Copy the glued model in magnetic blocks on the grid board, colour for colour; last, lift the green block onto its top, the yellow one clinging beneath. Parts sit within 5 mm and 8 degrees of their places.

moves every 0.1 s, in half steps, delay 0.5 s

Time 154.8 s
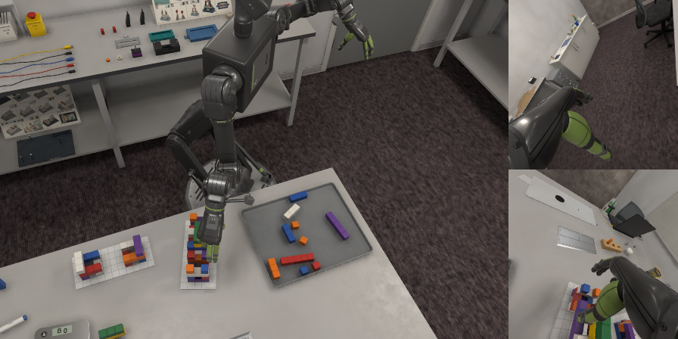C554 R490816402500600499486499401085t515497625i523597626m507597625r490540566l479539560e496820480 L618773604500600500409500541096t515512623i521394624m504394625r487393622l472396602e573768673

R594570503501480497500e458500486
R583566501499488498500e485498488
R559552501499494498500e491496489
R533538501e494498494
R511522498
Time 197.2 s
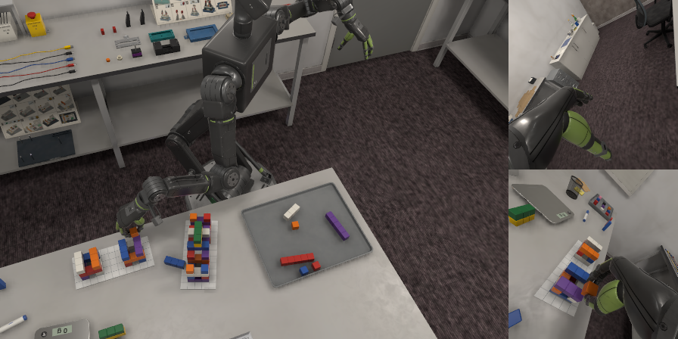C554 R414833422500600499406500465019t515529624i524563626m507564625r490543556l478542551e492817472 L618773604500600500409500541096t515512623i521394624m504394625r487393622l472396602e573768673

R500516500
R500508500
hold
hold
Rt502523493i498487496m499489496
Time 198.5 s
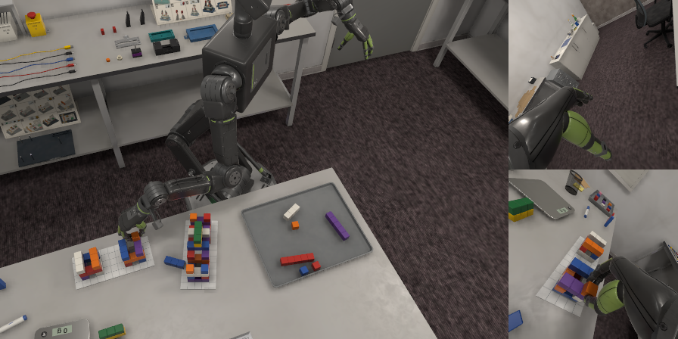C554 R415841422501600497406500467022t515528624i524564626m507564626r490543556l478542551e494818475 L618773605500600500409500541096t515512623i521394624m504394625r487393622l472396602e573768673

R500486500t500501500i500499500r500500504
R500472500l500500502
R500462500r500500502
R504456500r500500502
R526450493500496500500l501500502e503494489
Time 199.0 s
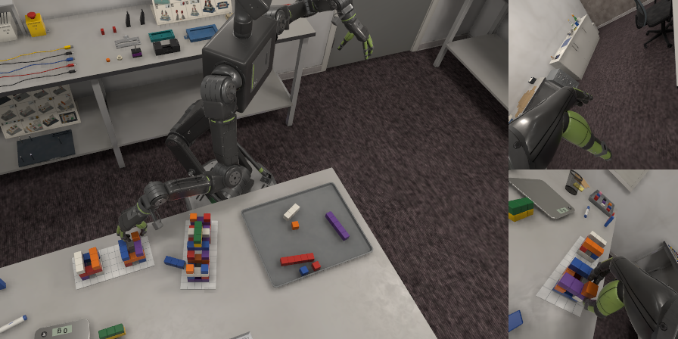C554 R415841422501600497406500467033t515523624i524571625m507570625r490541561l478540555e494818475 L618773604500600500409500541096t515512623i521394624m504394625r487393622l472396602e573768673

R555448487500488500500r500499501
R589448480502472499500
R611446474502454499500
R617446473500438500500
R615450474500426500500
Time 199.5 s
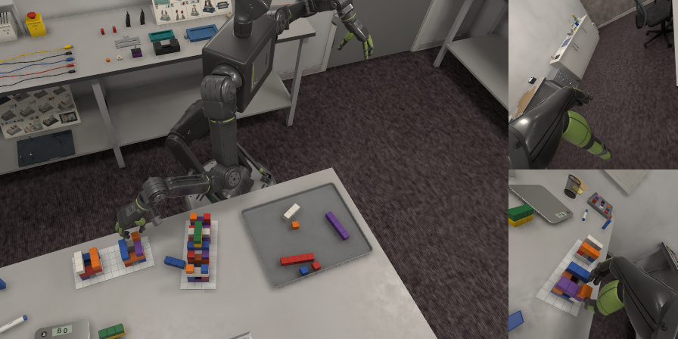C554 R415834422501600497406500467032t515524624i524570625m507570625r490541565l478539558e493817472 L618773604500600500409500542096t515512623i521394624m504394625r487393622l472396602e573768673

R614456475502422499500e504502507
R616464475502422499500
R619478476502422499500
R623492478501420497500
R625500482501420497500
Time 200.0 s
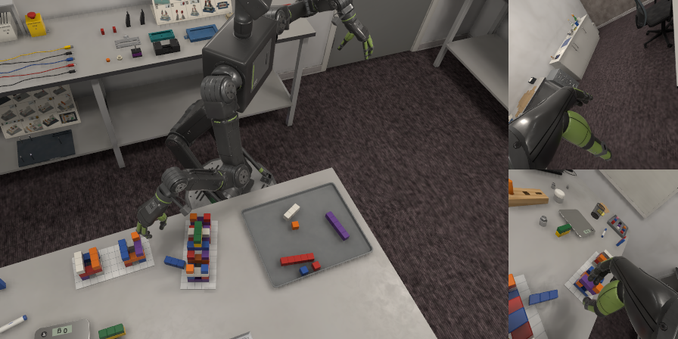C554 R438820416501600497421499439032t515524624i524570625m507570625r490540566l479539560e501816474 L618773604500600500409500541096t515512623i521394624m504394625r487393622l472396602e573768673

R626506483500422500500
R623520486500422500500
R620536489499422498500
R617546491501422497500
R615548492499422498500
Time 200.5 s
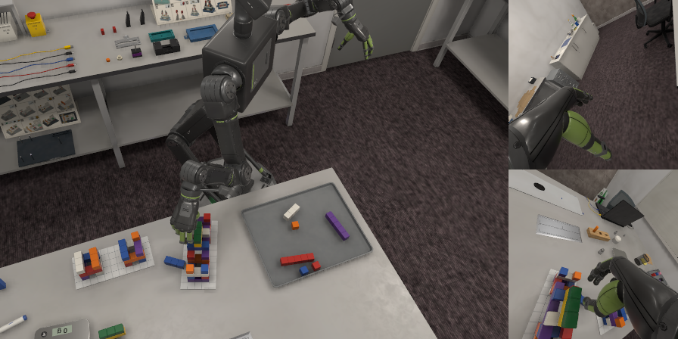C554 R467812410501600499473500404032t515524624i524570625m506570625r490540566l479539560e503816475 L618773605500600500409500541096t515512623i521394624m504394625r487393622l472396602e573768673

R616548494499422498500e480506498
R616548494501422497500
R615548495501422497500
R616548497499422498500
R617548499499422498500
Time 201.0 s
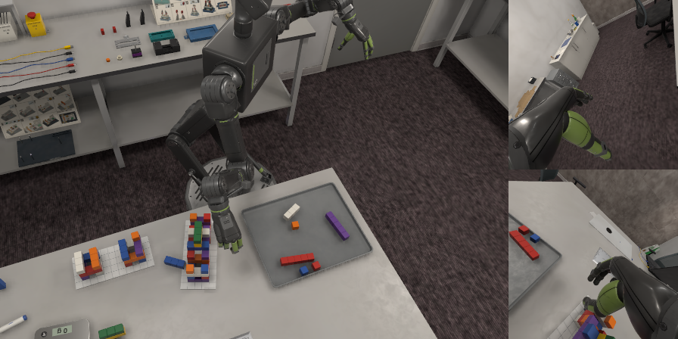C554 R503818406501600501550500414032t515524624i524570625m506570625r490540566l479539560e506817479 L618773605500600500409500542096t515512623i521394624m504394625r487393622l472396602e573768673

R617548503501422497500
R618548505500426496500e538454451
R618548505498432497500e549442451
R615546504498448497500e554436455
R604546504499466498500e554434462
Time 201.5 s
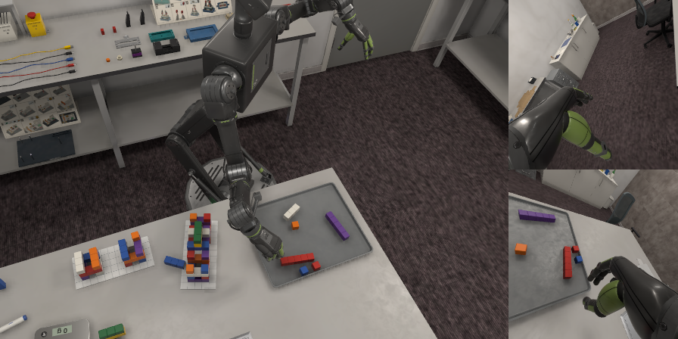C554 R535831404499600501595501469032t515524624i524570625m506570625r490540566l479539560e504815474 L618773604500600500409500541096t515512623i521394624m504394625r487393622l472396602e573768673

R576540505499482498500
R544532503
R519518500
R504506500
hold
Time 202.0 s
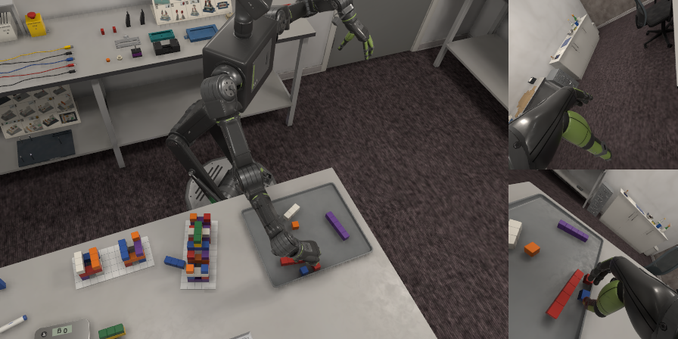C554 R564842405499600500596500528032t515524624i524570625m506570625r490540566l479539560e514802461 L618773604500600500409500541096t515512623i521394624m504394625r487393622l472396602e573768673

hold
hold
hold
R497498502
R495496503
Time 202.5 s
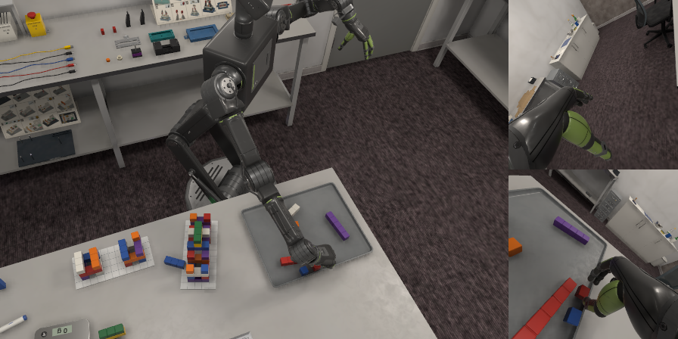C554 R578851406500600500592500539032t515524624i524570625m506570625r490540566l479539560e521793457 L618773604500600500409500542096t515512623i521394624m504394625r487393622l472396602e573769673

hold
R498498501
hold
hold
R497516499499498498500
R497534499499494498500
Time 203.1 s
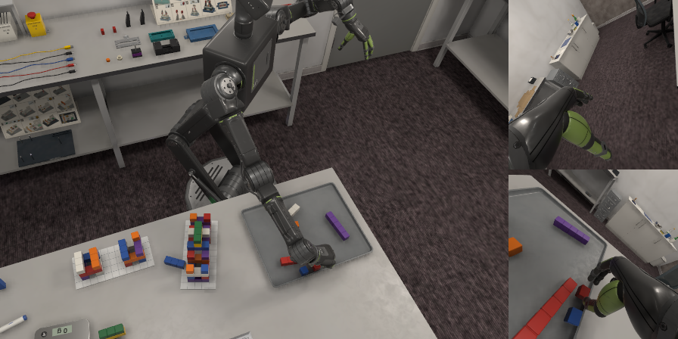C554 R578851406500600500592500539032t515524624i524570625m506570625r490540566l479539560e520794457 L618773604500600500409500541096t515512623i521394624m504394625r487393622l472396602e573769673

R498538501
R498528501
R497514499
R498502501
hold
hold
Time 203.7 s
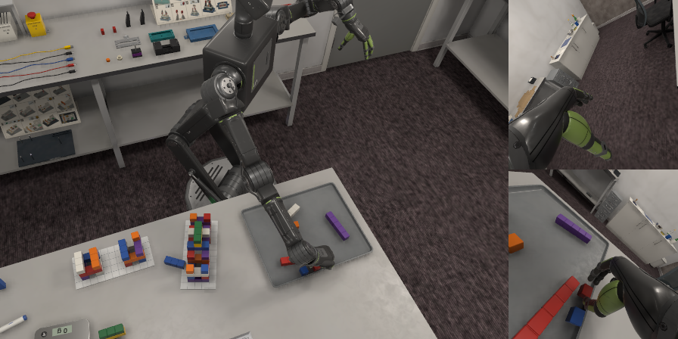C554 R578855406501600500591499540032t515524624i524570625m506570625r490540566l479539560e520792456 L618773604500600500409500541096t515512623i521394624m504394625r487393622l472396602e573769673

Rt500504500i500496500m500495500
hold
Rt500504500i500496500m500494500
Rt500504500i500496500m500494500
Rt500499500i500495500m500499500
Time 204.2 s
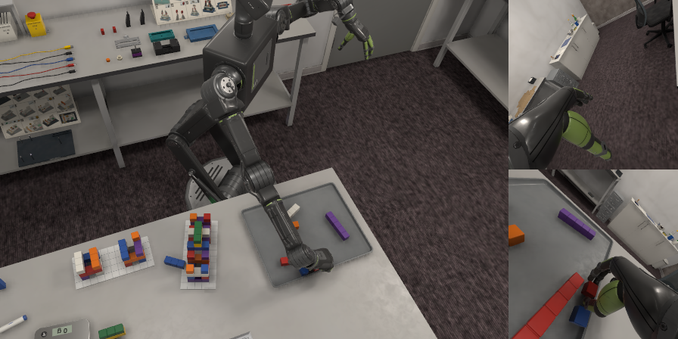C554 R578859406501600500591499541032t515524624i524570625m506570625r490540566l479539560e521790454 L618773604500600500409500541096t515512623i521394624m504394625r487393622l472396602e573769673

Rt500501500i499500500m500498499
Rt501513497i499496499m499494497r500501498l500500499
Rt503526492i498491497m499489495r500500497l500500497
R498496501t503531488i498486495m499485493r500500497
R498486501r500500497l501500497
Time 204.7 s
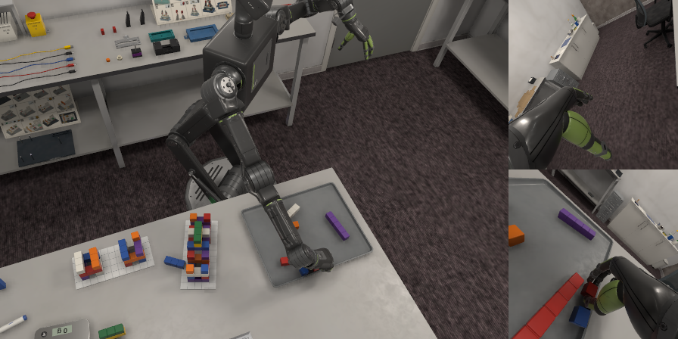C554 R578859406501600499591499541023t515527624i524565625m507564626r490540566l479539560e521790454 L618773604500600500409500542096t515512623i521394624m504394625r487393622l472396602e573769673

R498472501t503529488i498484494m499484493r500500497
R497462502r500500497l501501498
R494454501r500500497l500500498
R475444501
R450440503r500501497l500500498
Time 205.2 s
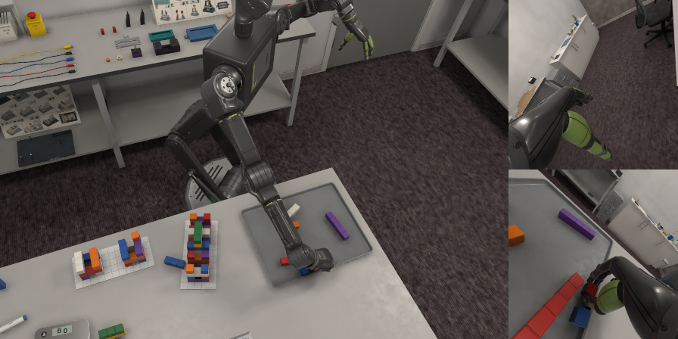C554 R578859406501600499591499541020t515529624i523564625m506563625r490540564l479539557e521790454 L618773604500600500409500542096t515512623i521394624m504394625r487393622l472396602e573769673

R413442504
R384446503
R372448502503502501500t502530489r499501499l500501499
R371448500e422526496
R369448501e397516486
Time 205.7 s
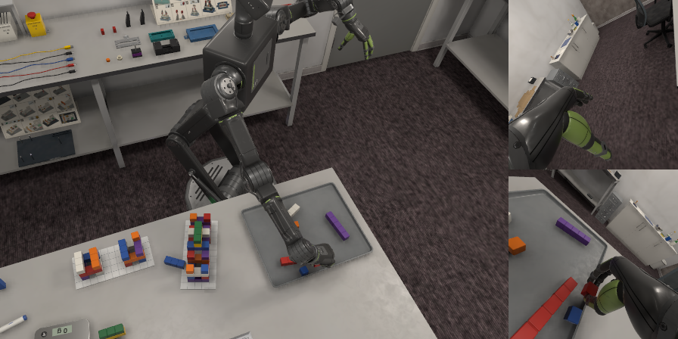C554 R577850406501600499591499541019t515529624i523564625m505563625r491540560l479540554e519795458 L618773604500600500409500541096t515512623i521394624m504394625r487393622l472396602e573769673

R370448503501502502500t502530488i499485495r500501499l500501499e374506479
R370448503e363492479
R370448503e360476483
R372448502503502501500e361462487
R372448502e365452494
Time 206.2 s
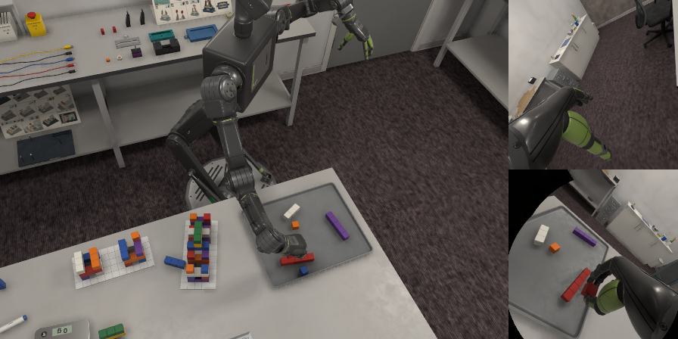C554 R548834407501600499592499540019t515529624i523564625m505563625r490541557l479541552e503806461 L618773604500600500409500542096t515512623i521394624m504394625r487393622l472396602e573769673

R370448503e373442503
R372448502502502499500e382436511
R369462501e390436521
R367478502e400436529
R366488503501502502500e411434534
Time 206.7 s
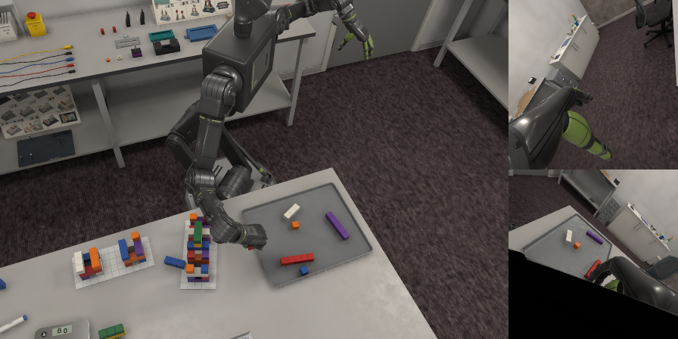C554 R517822407501600499592500539019t514529624i524563625m505563625r490542556l478542551e467804457 L618773604500600500409500542096t515512623i521394624m504394625r487393622l472396602e573768673

R365500501e423434536
R369520501e447456533
R372540502500502500500e469480526
R377554503e483490518
R380558503499502503500
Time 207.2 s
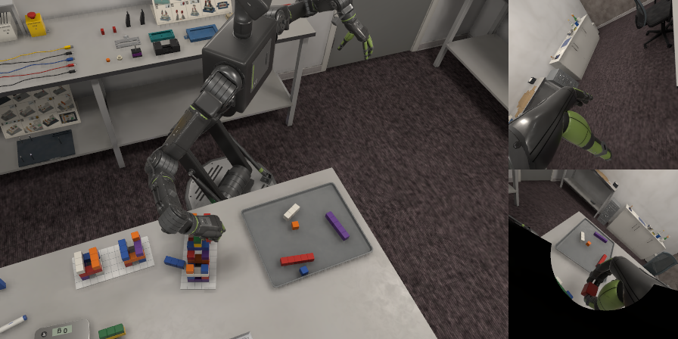C554 R479810408501600499593499538019t514529624i524563625m505563625r490542556l478542551e437788462 L618773604500600500409500542096t515512623i521394624m504394625r487393622l472396602e573769673

R386558502
R396556503
R426550501
R456540501
R481522500
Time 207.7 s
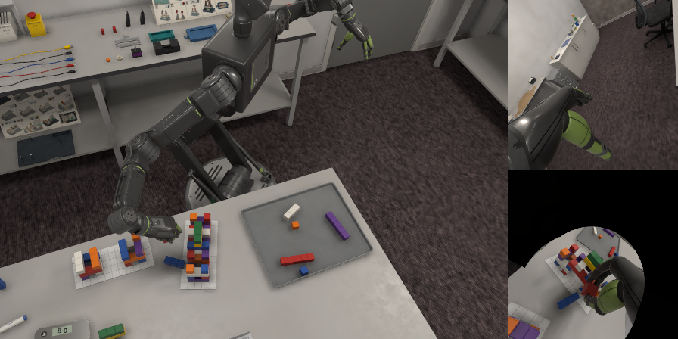C554 R444817409502600499593498536019t514529624i524563625m505563625r490542556l478542551e424778469 L617773604501600500409500541096t515512623i521394624m504394625r487393622l472396602e573768673

hold
R503498501
hold
R503500501
R504514502501498502500
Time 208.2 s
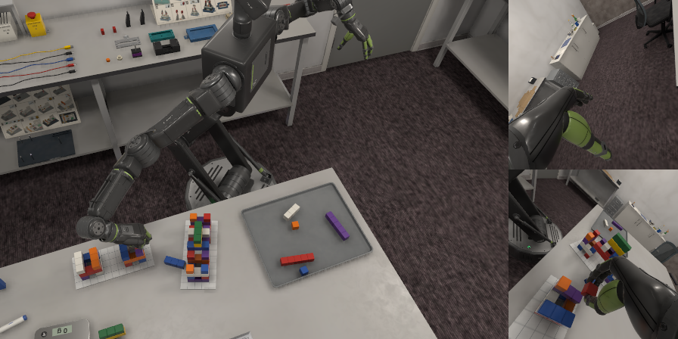C554 R420831409501600499594499535019t514529624i524563625m505563625r490542556l478542551e426774464 L617773604501600500409501542096t515512623i521394624m504394625r487393622l472396602e573768673

R507528503504494502500
R506530501m500485494r500501500
R504522500
R503514501
R501508502
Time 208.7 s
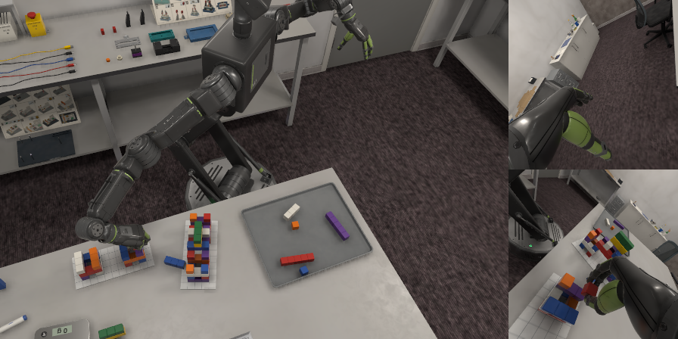C554 R419833409500600499593500536019t514529624i524563625m505563625r490542556l478542551e426774463 L617773604501600500409500542096t515512623i521394624m504394625r487393622l472396602e573768673

hold
hold
hold
hold
R503498501
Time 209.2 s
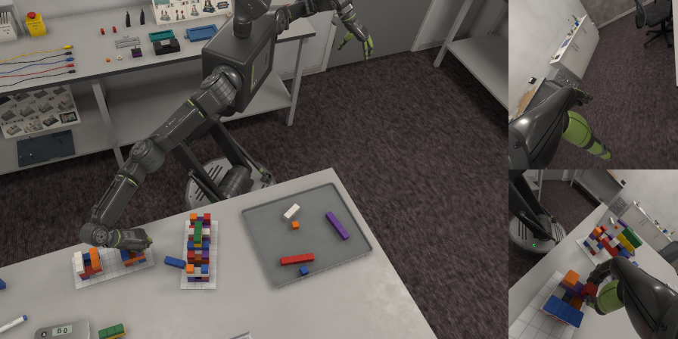C554 R420839409500600501592500538019t514529624i524563625m506563626r490543556l478542551e429776460 L617773604501600500409500542096t515512623i521394624m504394625r487393622l472396602e573768673

R506498501
hold
hold
hold
Rt502516495i498492497m500492497
Rt500499500i500499500m500499500
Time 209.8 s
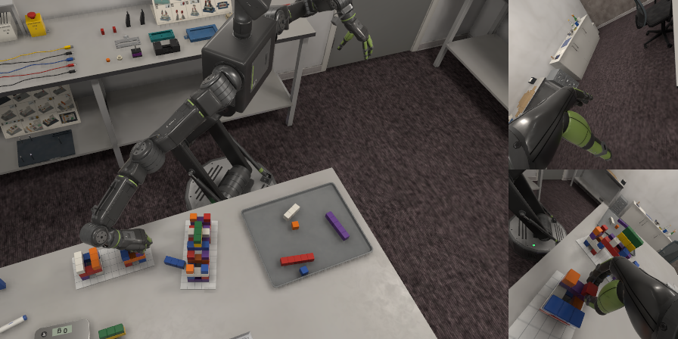C554 R420840409500600501592500538019t514529624i524563625m506563626r490543556l478542551e430776460 L617773604501600500409500541096t515512623i521394624m504394625r487393622l472396602e573768673

Rt500498500i500502500m500502500
Rt500497500i501504500m500504500
Rt500495500i500508500m500508500r500499502l500499501
Rt501495500r500500504l501497503
Rt501497500i500503500r500499504l500499504
Rt501500500m500500499r500497504l500499503
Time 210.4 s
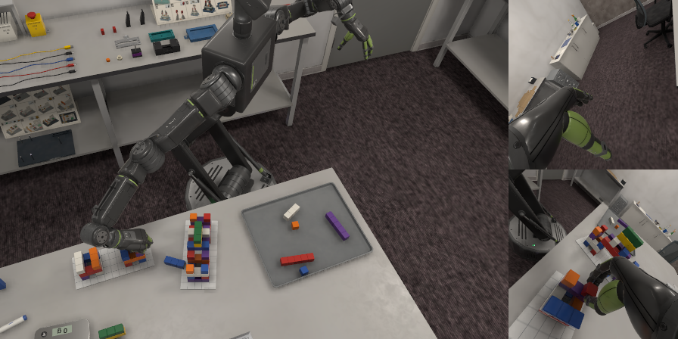C554 R420840410500600501593500538021t514528624i524564625m506563626r490543556l478542551e429776461 L617773604501600500409500541096t515512623i521394624m504394625r487393622l472396602e573768673

R503490501r500498504l500501504
R502478499r500498503
R502466499r500500502
R503458501r500500502l500500501
R516452499500502500500
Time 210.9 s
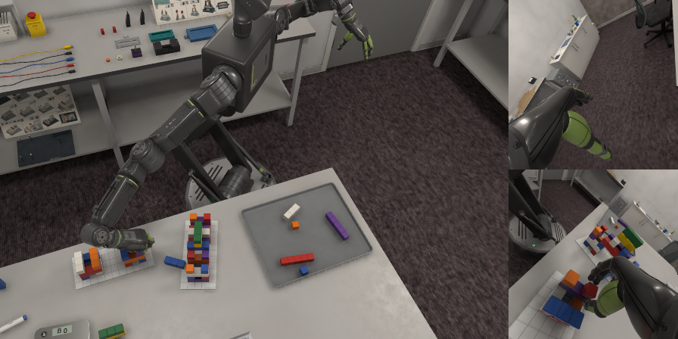C554 R420840410500600501593500538035t515522624i524572625m506572626r490542560l478540554e429776461 L617773604501600500409500541096t515512623i521394624m504394625r487393622l472396602e573768673

R539446502500504500500r500500502l500499501
R568440503500514500500l501499502
R595436502500526500500e481524545
R614438502500538500500
R621442503500546500500
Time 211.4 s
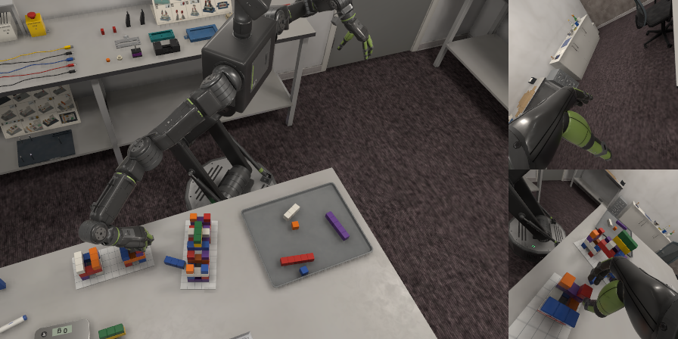C554 R420834409500600501593500538034t515522624i524571625m506571625r490540564l478541558e427775463 L617773604501600500409500542096t515512623i521394624m504394625r487393622l472396602e573768673

R624454503501552497500
R628474501501554497500
R632490501499552498500
R635496501499552498500
R635502501499552498500
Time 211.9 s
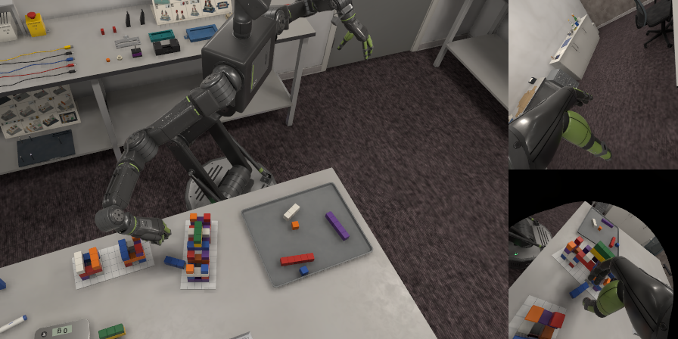C554 R436820409499600501597501525034t515522624i524571625m506571625r490540566l479539560e422779473 L617773604501600500409500541096t515512623i521394624m504394625r487393622l472396602e573768673

R632512501499552498500
R628526501497552499500
R625544501497554499500
R620556501497554499500
R618562500497552499500
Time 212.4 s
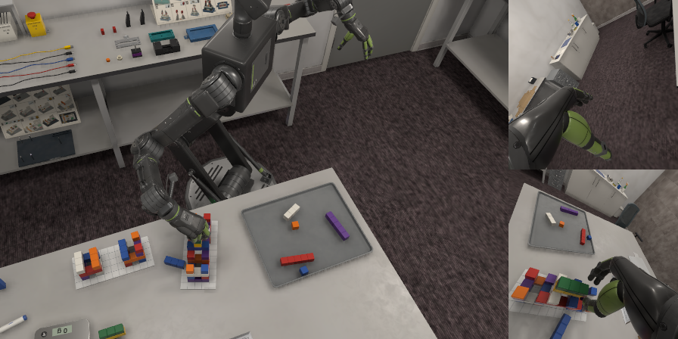C554 R473811410500600501596501473034t515522624i524571625m506571625r490540566l479539560e425790478 L617773604501600500409500541096t515512623i521394624m504394625r487393622l472396602e573768673

R616564501497552499500
R615564500497552499500
R615564500497550499500
R615564500497550499500
R613562501498542501500
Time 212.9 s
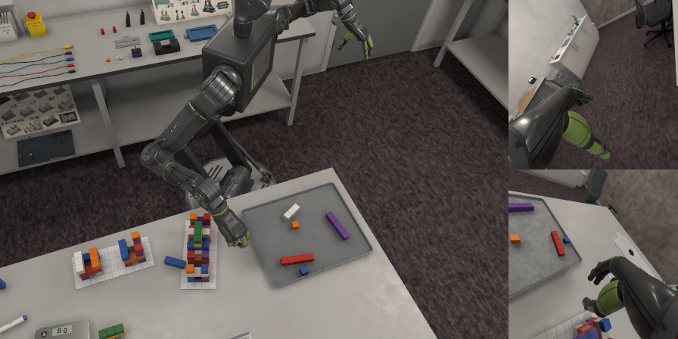C554 R507820411500600501573501431034t515522624i524571625m506571625r490540566l479539560e434796473 L618773604501600500409500541096t515512623i521394624m504394625r487393622l472396602e573768673

R605558503498530501500
R584552502498518501500
R553546502
R526532500
hold
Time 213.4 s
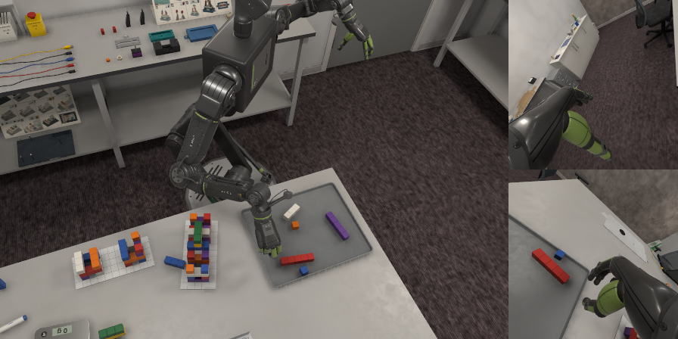C554 R537838411501600500533500406034t515522624i524571625m506571625r490540566l479539560e461809466 L618773604501600500409500542096t515512623i521394624m504394625r487393622l472396602e573768673

hold
hold
hold
hold
hold
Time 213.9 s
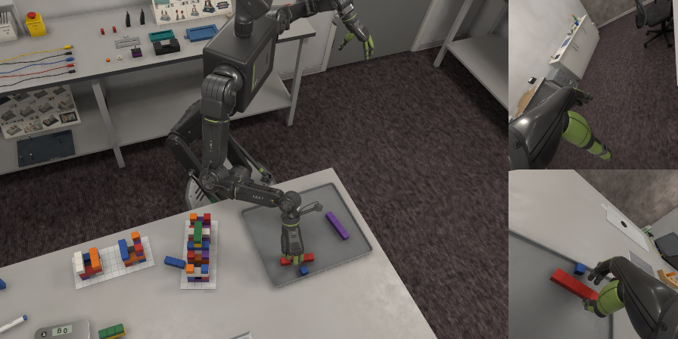C554 R557851411500600500518500402034t515522624i524571625m506571625r490540566l479539560e482815468 L618773604500600500409500541096t515512623i521394624m504394625r487393622l472396602e573768673

R494500499
hold
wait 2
R497518499
R496536500499500498500
R496540500
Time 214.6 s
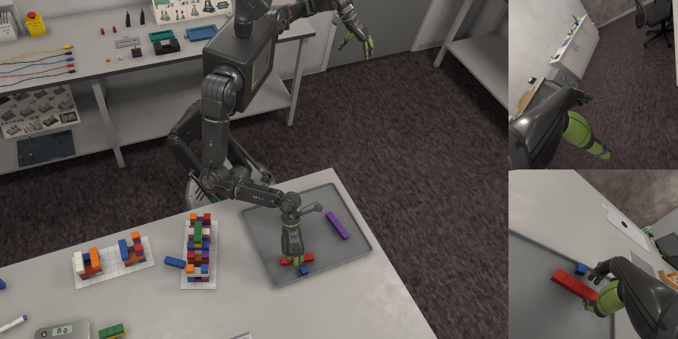C554 R557851411500600500518500402034t515522624i524571625m506571625r490540566l479539560e482815468 L618773604500600500409500541096t515512623i521394624m504394625r487393622l472396602e573768673

R498528501
R498516501
hold
hold
hold
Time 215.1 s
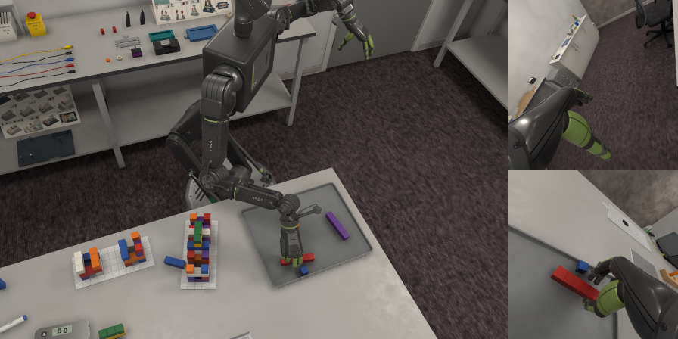C554 R556855411501600500518499402034t515522624i524571625m506571625r490540566l479539560e482815469 L618773604500600500409500541096t515512623i521394624m504394625r487393622l472396602e573768673

Rt500505500i499496500m501496500
hold
Rt500505500i500496500m500496500
Rt500504500i500496500m500496500
Rt500504500i500496500m500496500
Rt500499500i500498500m500501500
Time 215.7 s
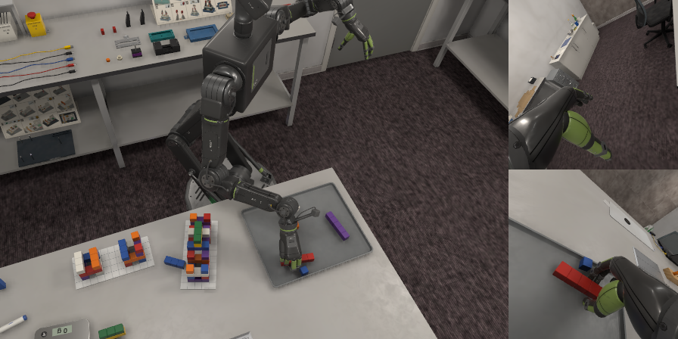C554 R556859411501600499518499402033t515523624i524571625m506571625r490540566l479539560e482816470 L618773604500600500409500541096t515512623i521394624m504394625r487393622l472396602e573768673

Rt501511497i499496499m499496498r500501499l500500499
Rt502523492i499491497m499490496r500500497l500500497
Rt503531488i498486495m499486494
Rt503529488r500500497l501500497
R500490500i498485495m500485494r500500497
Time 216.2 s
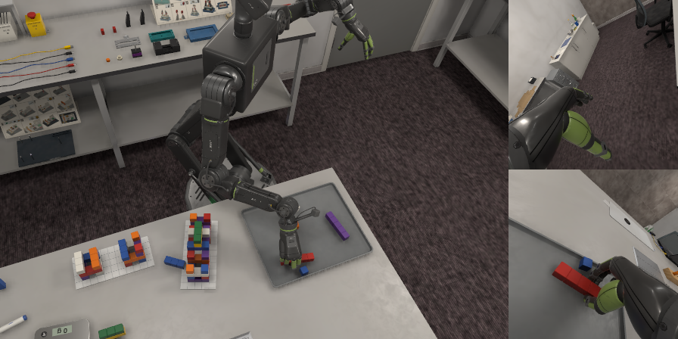C554 R556859411501600499518499402023t515528625i524566625m507565625r490540566l479539560e482816470 L618773604500600500409500541096t515512623i521394624m504394625r487393622l472396602e573768673

R500478500r500500497l501501498
R497466499r500500497l500500498
R498458501
R487448501r500500497l500500498
R467438499
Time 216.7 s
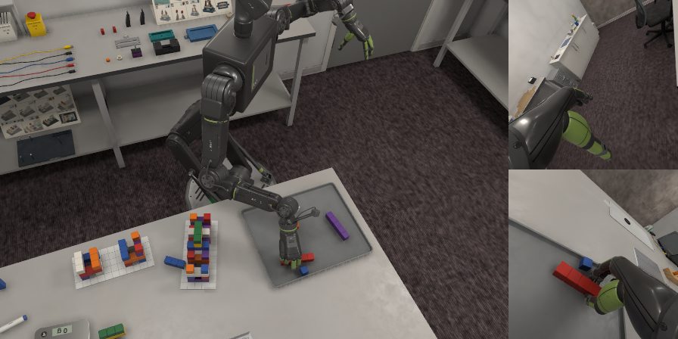C554 R556859411501600499518499402019t515531624i523565625m506565625r490540563l479539556e482816470 L618773604500600500409500541096t515512623i521394624m504394625r487393622l472396602e573768673

R438432498
R407430498r499501499l500501498
R387430499501498502500
R380432499501496502500
R381432498500494500500r500502499l500501499
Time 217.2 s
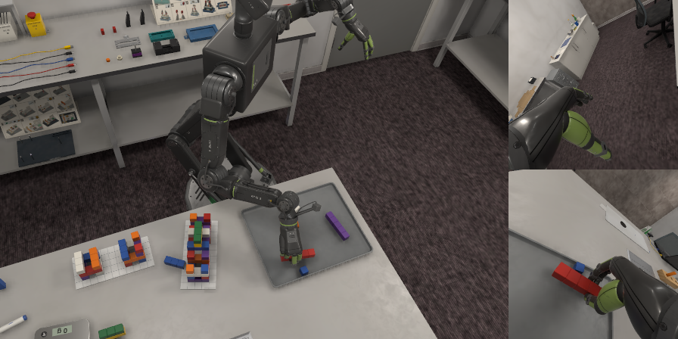C554 R554849411501600499518499402019t515531624i524565625m507565625r491540558l479540553e481815469 L618773604500600500409500542096t515512623i521394624m504394625r487393622l472396602e573768673

R381432498
R381430498501496502500
R382432500501496502500
R380438499501496502500
R374448498501496502500
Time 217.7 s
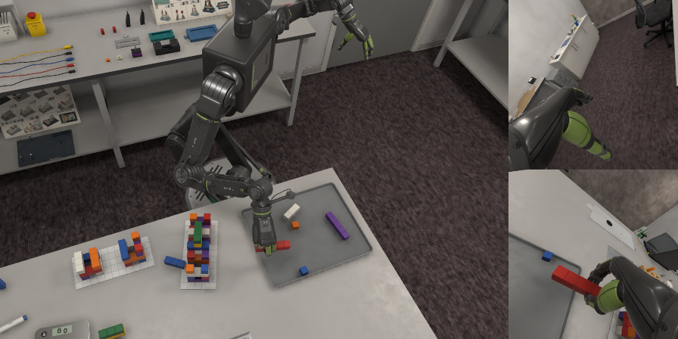C554 R528831411501600499520499402019t515531624i524565625m507565625r490541557l478541551e460810468 L618773604500600500409500542096t515512623i521394624m504394625r487393622l472396602e573768673

R371464497503496501500
R370482498500496500500
R367496497500496500500
R363500500501496502500
R365502499501496502500
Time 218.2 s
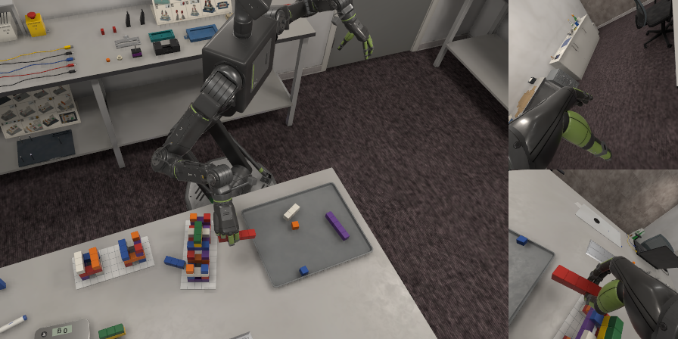C554 R496813411501600498525498403019t515531624i524565625m507565625r490542556l478542551e440804476 L618773604500600500409500541096t515512623i521394624m504394625r487393622l472396602e573768673

R367506497500496500500
R368514499500496500500
R370522498499496503500
R371530497499496503500
R372536499500496500500
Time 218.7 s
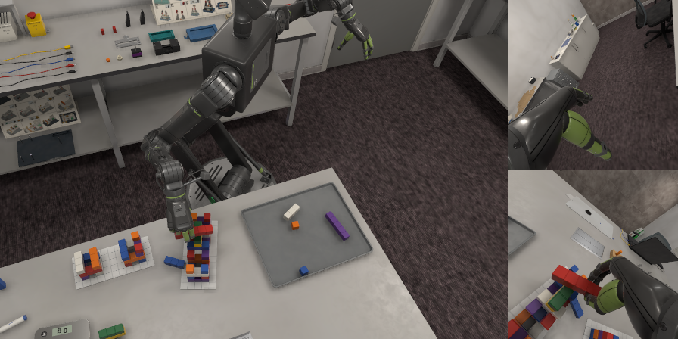C554 R460810411501600499529499404019t515531624i524565625m507565625r490542556l478542551e429801492 L617773605500600500409500542096t515512623i521394624m504394625r487393622l472396602e573768673

R373540500500496500500
R374540498499496503500
R379540497499496503500
R387542499
R411542501
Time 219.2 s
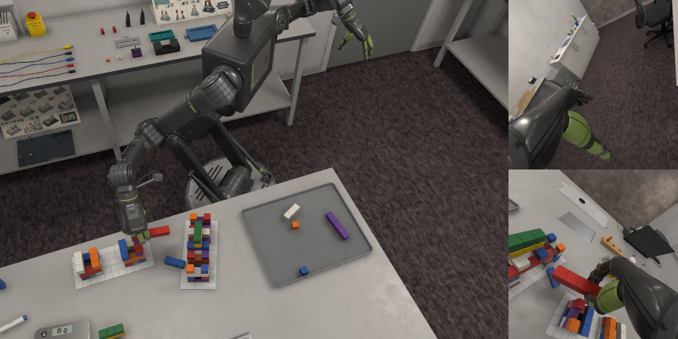C554 R424816410501600499532499405019t515531624i524565625m507565625r490542556l478542551e423797501 L617773605501600500409500542096t515512623i521394624m504394625r487393622l472396602e573768673

R446540500
R477530500
R494512499
hold
R503498501
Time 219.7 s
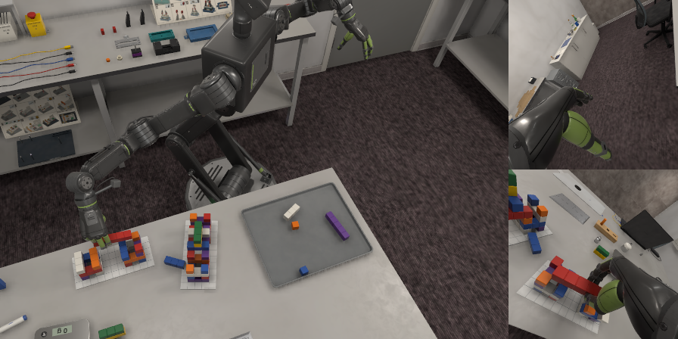C554 R392828410501600499535499406019t515531624i524565625m507565625r490542556l478542551e419790496 L617773604501600500409500542096t515512623i521394624m504394625r487393622l472396602e573768673

hold
R503508501498504501500
R504522500495512503500t504528489r500501499
R504530500495514503500
R504528500497508502500
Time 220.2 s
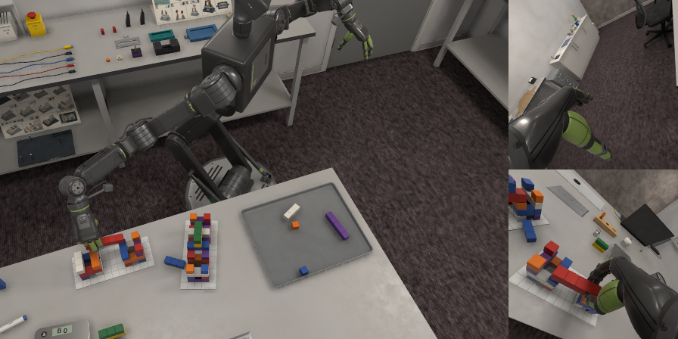C554 R386833410501600499535499406019t515531624i524565625m507565625r490542556l478542551e418788492 L617773604501600500409500541096t515512623i521394624m504394625r487393622l472396602e573768673

R502520499
R500512500
R502506499
hold
hold
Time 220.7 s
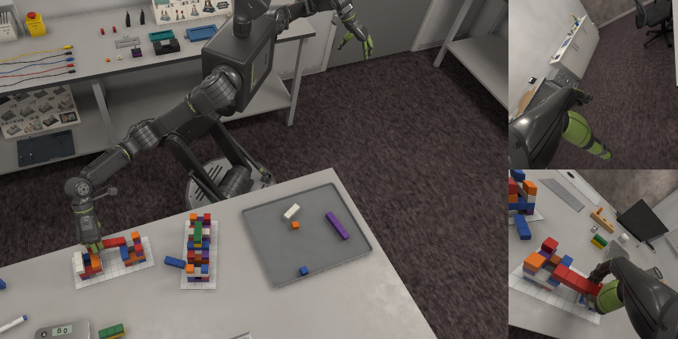C554 R387838410499600496528497404019t515531624i524565625m507565625r490543556l478542550e420792495 L617773605501600500409500542096t515512623i521394624m504394625r487393622l472396602e573768673

R500502500
R498500501
hold
R500500500
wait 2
R502500499500490500500
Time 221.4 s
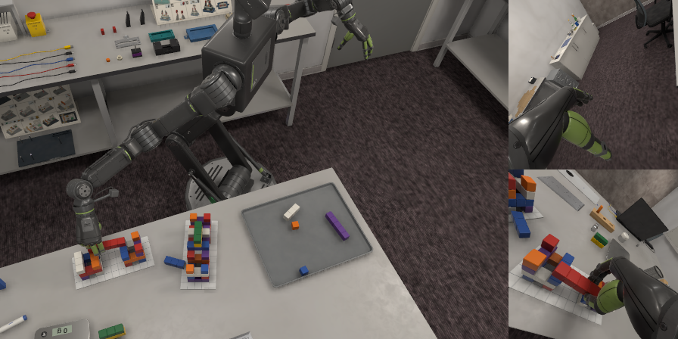C554 R386840410499600496528496404019t516531624i524565625m507565625r490543556l478542550e421793494 L617773605501600500409500542096t515512623i521394624m504394625r487393622l472396602e573768673

R502498499500482500500
R502498499501486502500
R502500499
hold
hold
R502500499500500500500t501515496i499492498m499492497
